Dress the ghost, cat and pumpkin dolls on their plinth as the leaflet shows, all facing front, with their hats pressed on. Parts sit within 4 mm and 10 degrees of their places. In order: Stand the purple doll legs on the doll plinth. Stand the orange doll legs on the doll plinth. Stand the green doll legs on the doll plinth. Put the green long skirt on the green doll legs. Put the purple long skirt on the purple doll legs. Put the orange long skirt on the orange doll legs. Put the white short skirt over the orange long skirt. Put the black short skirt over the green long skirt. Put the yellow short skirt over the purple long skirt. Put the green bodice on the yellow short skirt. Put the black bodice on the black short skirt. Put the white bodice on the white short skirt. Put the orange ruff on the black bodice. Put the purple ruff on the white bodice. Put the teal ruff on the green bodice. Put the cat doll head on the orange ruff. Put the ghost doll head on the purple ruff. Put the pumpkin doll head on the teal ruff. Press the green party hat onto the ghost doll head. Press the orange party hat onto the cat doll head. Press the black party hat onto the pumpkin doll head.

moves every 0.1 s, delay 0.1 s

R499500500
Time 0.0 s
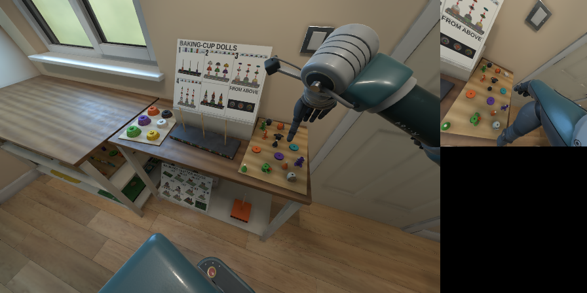C548 R555569333500600500559500581096t515488623i521606624m504606625r487607622l472604602e600546259 E536547

R499500499
hold
R500499498 B500501500
R501499498 B500502501
R501499498 B500503501
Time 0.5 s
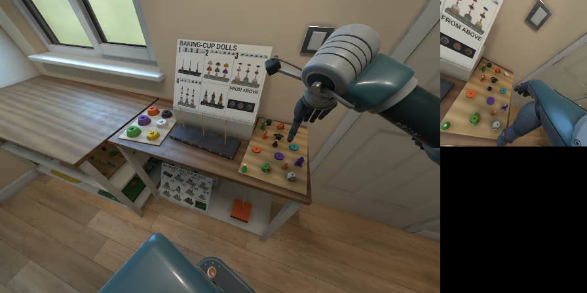C548 R556569332500600500559500581096t515488623i521606624m504606625r487607622l472604602e600546259 E536547

R501500497 B501504501
R503500496 B501505501
R504500496500501500500 B501505502
R504500495 B500505502
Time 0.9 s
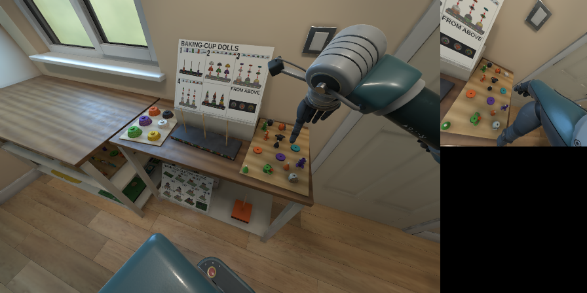C548 R557569331500600500559500581096t515488623i521606624m504606625r487607622l472604602e601546258 E536547

R504499494 B501506502
R505499494 B501507502
R506500494 B501508502
R506500494 B501508503
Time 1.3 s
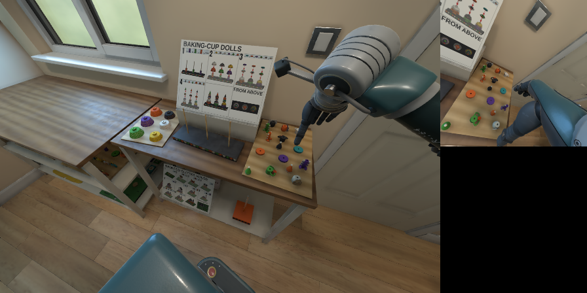C548 R560569329500600500560500580096t515488623i521606624m504606625r487607622l472604602e603547255 E536547

R507500493500501500500 B501508503
R507500492 B501509503
R508500491 B501510503
R508499491500501499500 B501510503
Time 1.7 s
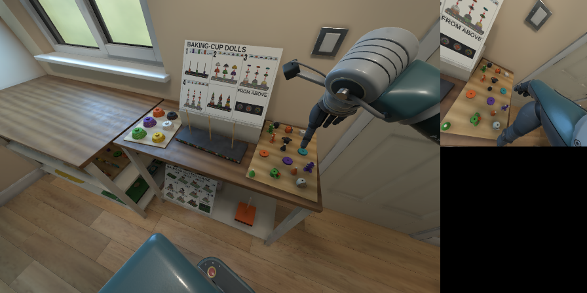C548 R563569326499600500560500580096t515488623i521606624m504606625r487607622l472604602e605547252 E536547

R509500491 B501511504
R510499490500501500500 B501512504
R510500490 B501512504
R510500489 B502512504
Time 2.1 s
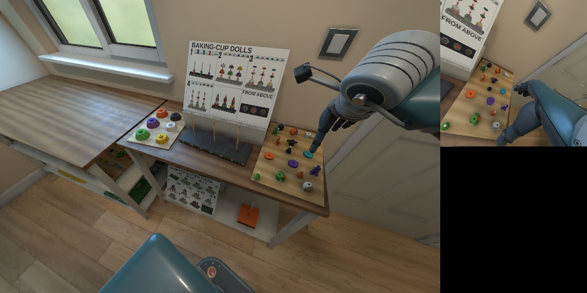C548 R568569322500600500561500579096t515488623i521606624m504606625r487607622l472604602e608548247 E536547

R511499488500501500500 B502513504
R511499489 B502514504
R511500489 B501514504
R511500488500501499500 B501514505
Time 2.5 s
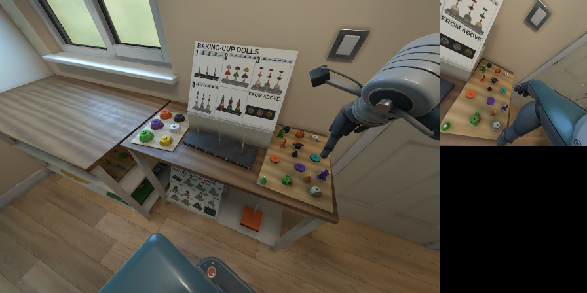C548 R573569318500600501562500578096t515488623i521606624m504606625r487607622l472604602e611549241 E536547

R513499486 B501514505
R513499486499501500500 B502515505
R513499487499501500500 B502516504
R512500487500501500500 B502516505
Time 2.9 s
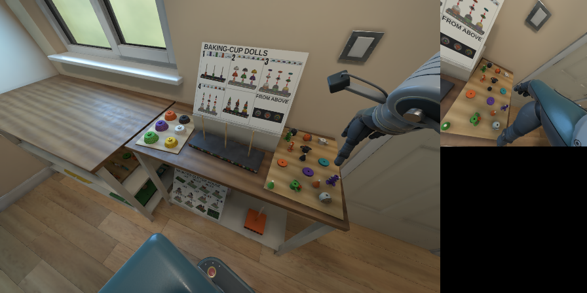C548 R579569312500600500563500577096t515488623i521606624m504606625r487607622l472604602e614549234 E536547

R513500486500501500500 B502516505
R514499485500501500500 B502516505
R514499485500501500500 B502516505
R513500485500501500500 B502517506
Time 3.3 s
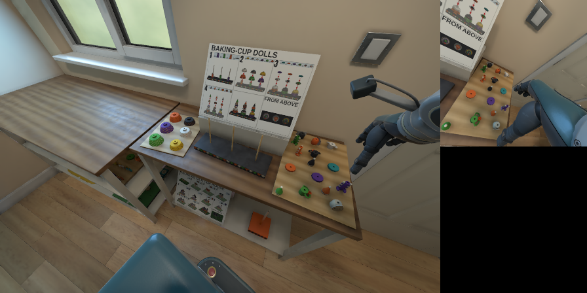C548 R585569306500600500564500576096t515488623i521606624m504606625r487607622l472604602e616550226 E536547

R514500485500501500500 B502517506
R514499485 B502517505
R514499484500501499500 B502517505
R514500483500502499500 B502518506
